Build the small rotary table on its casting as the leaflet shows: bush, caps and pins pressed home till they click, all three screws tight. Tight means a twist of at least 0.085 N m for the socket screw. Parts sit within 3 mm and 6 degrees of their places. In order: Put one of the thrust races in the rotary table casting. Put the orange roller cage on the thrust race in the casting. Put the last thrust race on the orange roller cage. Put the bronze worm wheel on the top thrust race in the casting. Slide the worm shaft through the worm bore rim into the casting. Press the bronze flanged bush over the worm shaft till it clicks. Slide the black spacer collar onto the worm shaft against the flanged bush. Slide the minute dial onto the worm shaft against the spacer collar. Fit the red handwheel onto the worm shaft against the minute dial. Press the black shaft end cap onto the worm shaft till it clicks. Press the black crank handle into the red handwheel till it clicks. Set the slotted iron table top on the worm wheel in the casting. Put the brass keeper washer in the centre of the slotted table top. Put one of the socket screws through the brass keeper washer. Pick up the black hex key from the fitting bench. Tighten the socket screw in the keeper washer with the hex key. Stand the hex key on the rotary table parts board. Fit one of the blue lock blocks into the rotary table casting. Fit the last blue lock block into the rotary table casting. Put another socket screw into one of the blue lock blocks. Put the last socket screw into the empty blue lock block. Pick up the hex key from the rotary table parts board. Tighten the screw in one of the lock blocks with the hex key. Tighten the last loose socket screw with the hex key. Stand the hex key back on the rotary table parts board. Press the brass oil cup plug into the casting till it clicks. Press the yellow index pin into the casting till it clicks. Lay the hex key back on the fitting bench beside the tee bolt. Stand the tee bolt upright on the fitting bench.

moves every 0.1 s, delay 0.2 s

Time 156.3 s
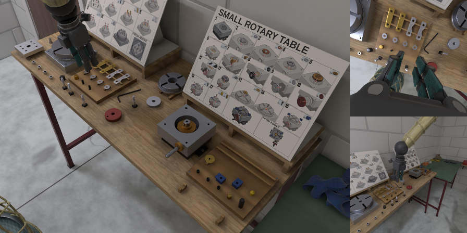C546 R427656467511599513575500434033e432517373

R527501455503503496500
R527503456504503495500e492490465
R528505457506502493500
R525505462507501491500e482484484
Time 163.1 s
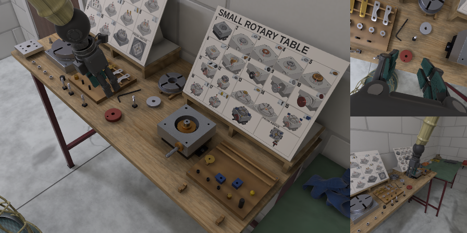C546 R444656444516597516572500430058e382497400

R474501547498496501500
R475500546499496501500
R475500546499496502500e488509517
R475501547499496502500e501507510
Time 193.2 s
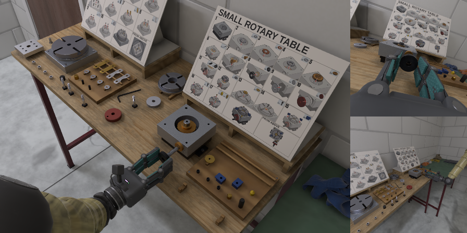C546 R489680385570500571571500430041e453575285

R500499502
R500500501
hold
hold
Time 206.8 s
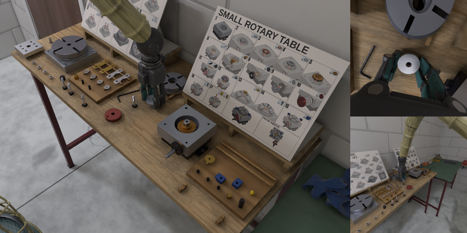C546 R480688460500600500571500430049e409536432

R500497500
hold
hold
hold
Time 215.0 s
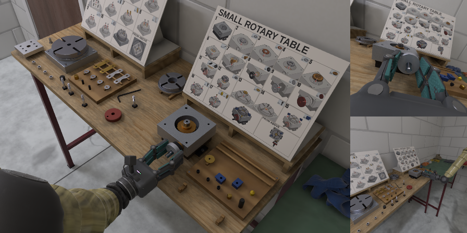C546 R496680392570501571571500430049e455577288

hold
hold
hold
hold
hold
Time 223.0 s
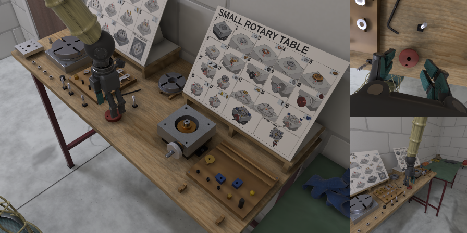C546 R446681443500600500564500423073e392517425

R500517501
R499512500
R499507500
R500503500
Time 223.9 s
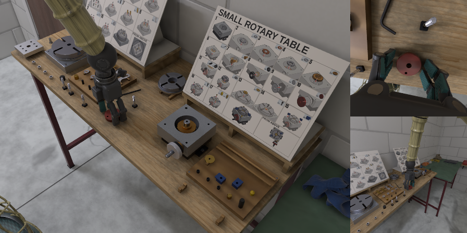C546 R446690444500600500564500423073e398523428

R500500500
hold
hold
hold
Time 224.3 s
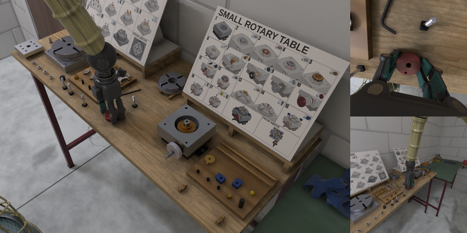C546 R446690444500600500564500423056e398523428

R500498500
R500496500
R499493500
R499491500
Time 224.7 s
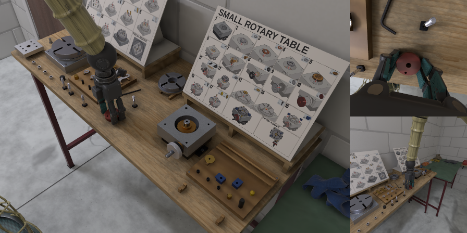C546 R446690444500600500564500423056e398523427

R500488500
R500487500
R500491500
hold
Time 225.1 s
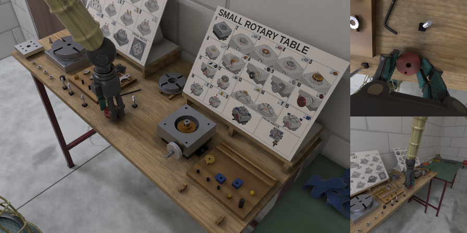C546 R446686444500600500564500423056e395521427

hold
hold
hold
hold
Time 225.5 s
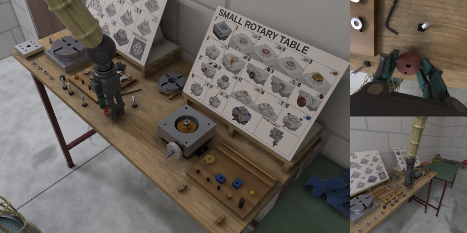C546 R446684444500600500564500423056e394519426

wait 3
R500494498501500499500
R502486496502500498500
R504475492504500496500
R507468488506500494500
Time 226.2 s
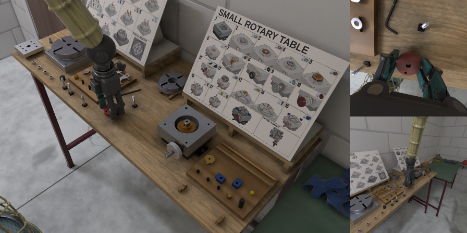C546 R446683443500600500564500423056e394519425

R511473482508499491500
R513483478510499489500
R514492478510498489500
R514496478509498490500
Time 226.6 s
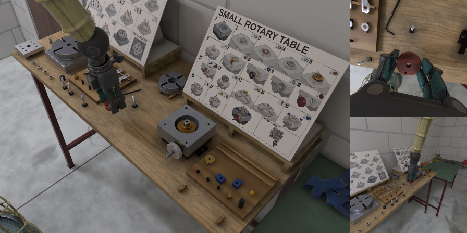C546 R449672438509599509565501424056e393508411

R513498478509498489500
R512497478510498489500e545505425
R513497477511498488500e540510428
R514496477511498488500
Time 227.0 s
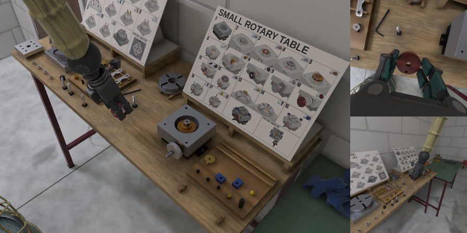C546 R456670429525594524567501426056e411504381

R514497475511499488500
R514498474511499488500
R513500476511499487500e530534426
R514501476511499487500e525536434
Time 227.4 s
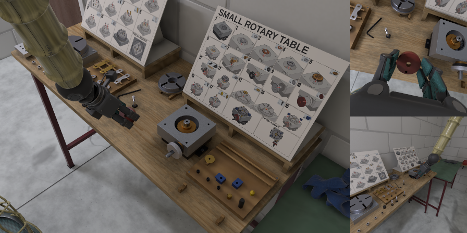C546 R462668418540583539569501428056e428510348

R514503475512499488500e521540435
R513504475512500488500
R512505474512500488500e514545442
R513506474512500488500e510536460
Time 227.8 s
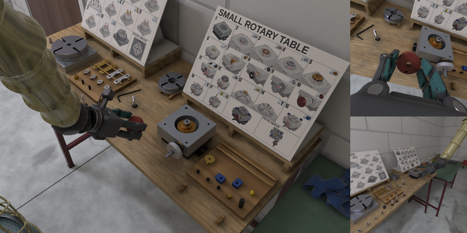C546 R468669407553566553571500430056e439525318

R513506475512501487500e509528479
R513505474511501487500e510522492
R513505474511501488500e512521497
R514506476512500488500e515525498
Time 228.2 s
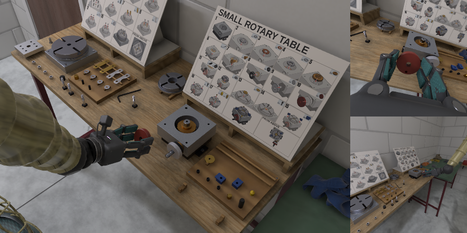C546 R474671396563545564571501430056e444541299

R515510479512500487500e516534492
R515513483511500487500
R515514487509500488500
R515513494508500489500
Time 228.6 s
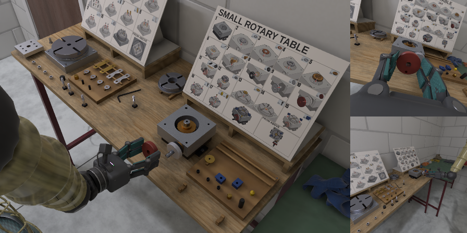C546 R480674386569521569571500430056e450552297

R514510500506500492500
R511505505503500496500
R508499507
R504498506
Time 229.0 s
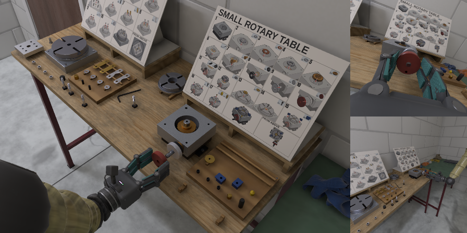C546 R487680382570501571571497430056e453572287

R501498504
hold
R501499503
hold
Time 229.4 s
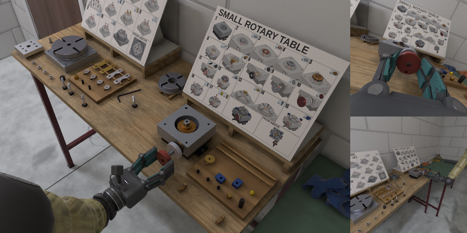C546 R489680384571500571571497429056e453574286

hold
hold
hold
R499499500
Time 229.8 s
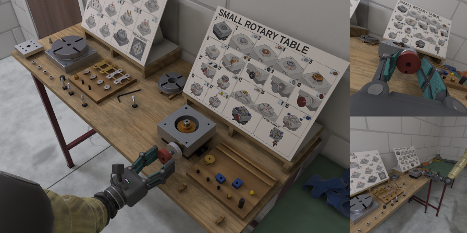C546 R490680385570500571571497430056e454574286

hold
hold
hold
hold
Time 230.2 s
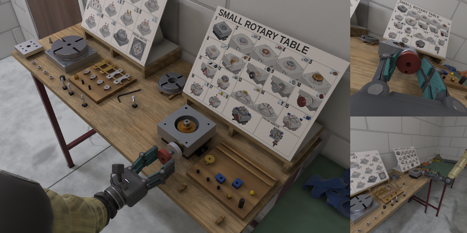C546 R490680385570500571571497430056e454574286

R500500500
R500500501
R501500502
R502500503501500501500
R502500503
R501499503501500501500
R501499502501500501500
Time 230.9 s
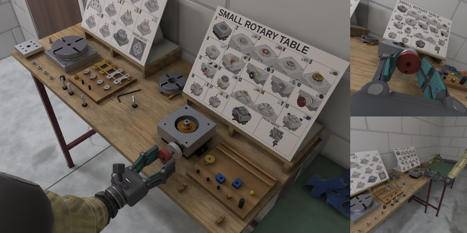C546 R490680385570500571571498430056e454575286

R501500502
R500500501
hold
hold
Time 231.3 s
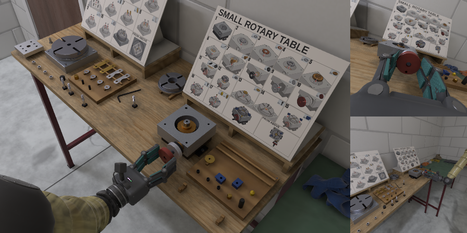C546 R491680386570500571571500430056e454575285

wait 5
R500499501
R501499502
R502499503
R503500504
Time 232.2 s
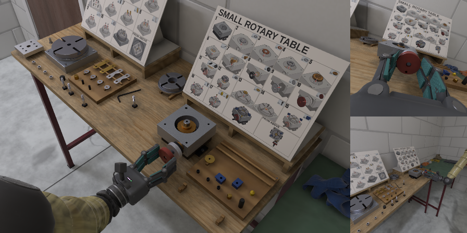C546 R491680386570500571571500430056e454575285

R504500504
R504499504
R504499504
R503500505
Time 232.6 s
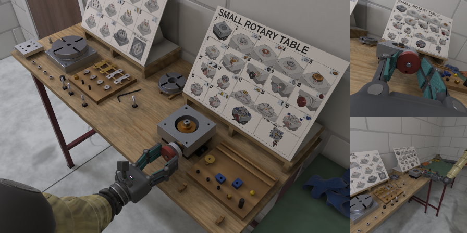C546 R492680388570500571571500430056e454577285

R502500504
R501500502
hold
hold
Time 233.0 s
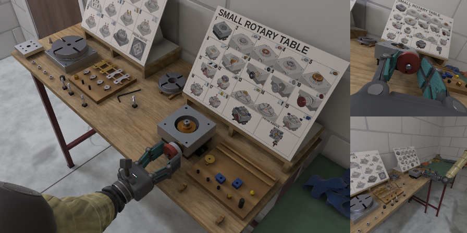C546 R494680389570500571571500430056e454578285

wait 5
R501500501500500501514
R500500501500500501512
hold
R499499500
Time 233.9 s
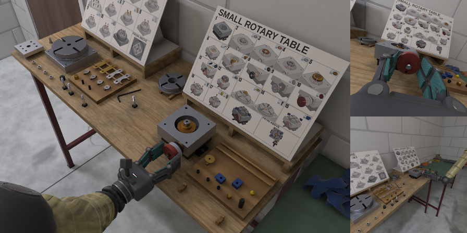C546 R494680389570500571571500430061e454577285

R499499499
hold
hold
hold
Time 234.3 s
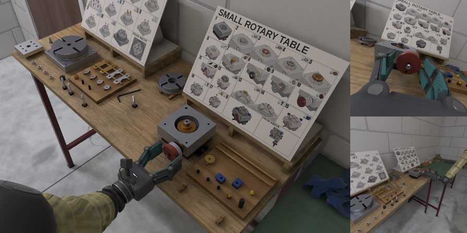C546 R494680389570500571571501430068e454577285

R498498498
R495497496
R491494494
R488491493498500501500
R484485496494500506500
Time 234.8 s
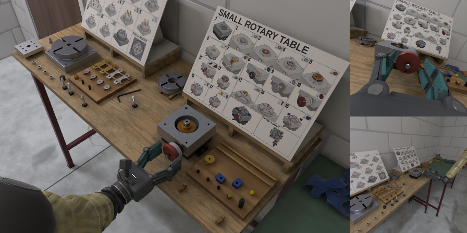C546 R493679388570500571571501430068e454576286

R480480500489500510500
R480478503487500511500
R480479507486499512462
R480482513484498510500
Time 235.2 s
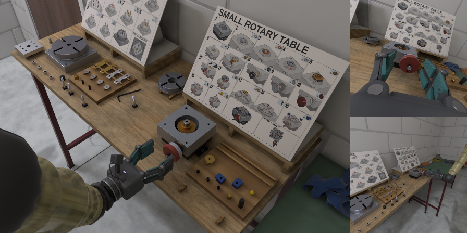C546 R487674386570512571571500430068e451558294

R481487519483496507500
R483491523483495505500
R484494524483494504500e481458556
R483494526483493504500
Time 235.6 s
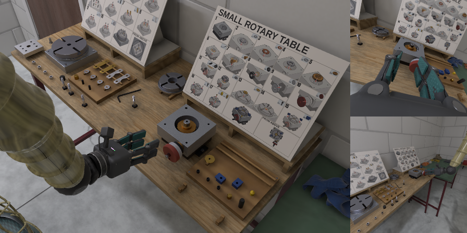C546 R478666391564537567574494433032e442532311

R481493529483492504500e473462562
R481492529483492504500
R482492527483493503500
R483493526484493503500e462472559
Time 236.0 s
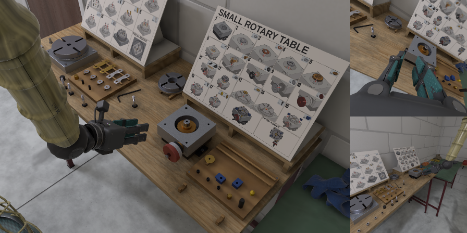C546 R471664402555557561581483443030e432515336

R482494526484492503500e463477548
R481494527484491503500e467482535
R480494527485490503500
R478495527487489502500
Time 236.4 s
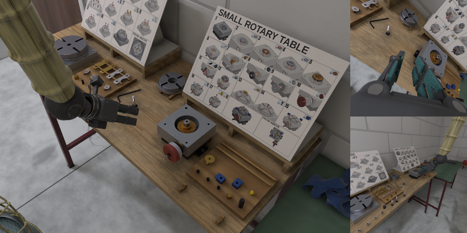C546 R463661414546573550587474458030e417502361

R477497527488487501500
R476498527489485501500
R476499526491484501500
R476499526492484501500
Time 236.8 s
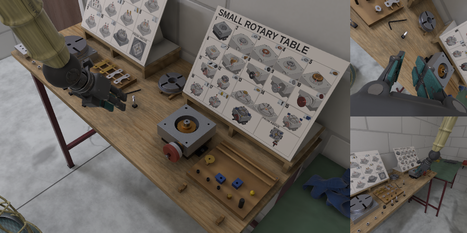C546 R454659426536584541593470479030e403497376

R475498527492484501500
R475498527492484501500
R475498527492484500500
R476499527492483500500
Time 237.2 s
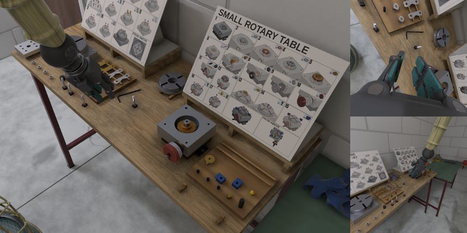C546 R443659437526590536595470506030e397496382

R476499526491484501500
R477499526491484501500
R476499526492484501500e506504504
R475499527492484501500
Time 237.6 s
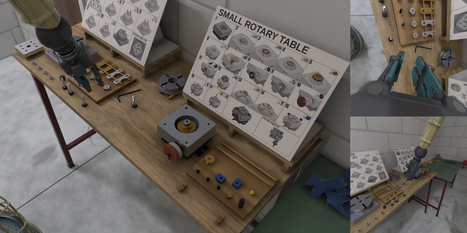C546 R432658449518594529590472533030e393496387

R476499527492484501500
R476498527492484501500
R476498527492484501500
R476499527492483501500e511510512
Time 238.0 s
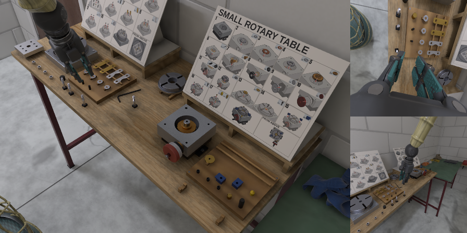C546 R422658460511597520579479557030e394498391

R475501526493483501500
R476503526494484501500e511513515
R475504526494483501500
R475505526495482502500
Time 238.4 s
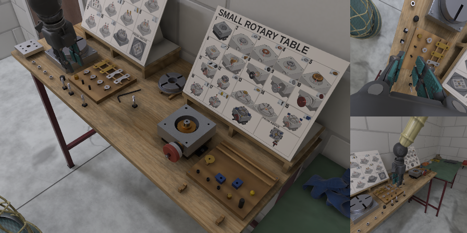C546 R411657472507599510562488577030e397502397

R475507526496482502500
R475509526497483502500e512518520
R476510525498483502500
R480515521498486502500
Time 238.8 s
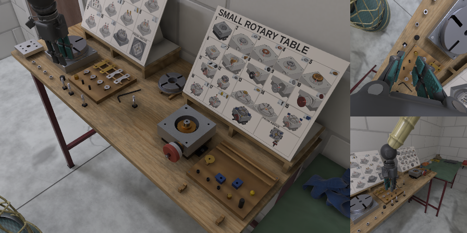C546 R400660484503600503540496592030e401509406

R484520516498489502500
R490523508499494501500
R497524503e503514515
R500518500
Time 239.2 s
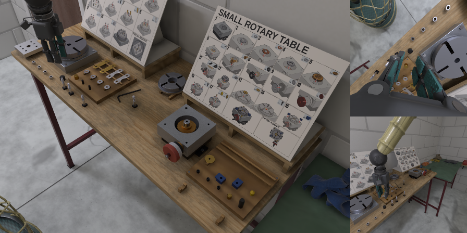C546 R391666493500600499519500598030e404517416

R500512499
R499505500
R499501500
R500500500
